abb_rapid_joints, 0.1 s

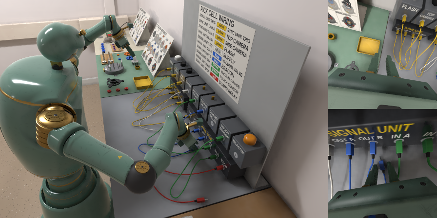R joints 87 47 -83 104 78 -80 74, 609 -205 23, 49 9 -87, 19 -98 0, 26. L joints 88 83 -41 126 129 -119 82, 455 383 256, 50 0 -87, 0 -100 0, 22. Torso joints 228. Camera 281 -844 742, 23 78 -58, 96 -29 0
T_ROB_R: MoveAbsJ [86.8,46.8,-83.5,104.3,77.7,-80.0,74.0], vmax, fine, tool0;
T_ROB_R: g_MoveTo 26.0;
T_ROB_L: MoveAbsJ [88.3,82.6,-41.1,126.2,129.0,-119.3,81.5], vmax, fine, tool0;
T_ROB_L: g_MoveTo 21.7;
Set_torso [227.7];

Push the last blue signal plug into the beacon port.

T_ROB_R: MoveAbsJ [86.3,46.2,-83.5,103.3,77.0,-79.5,73.7], vmax, fine, tool0;
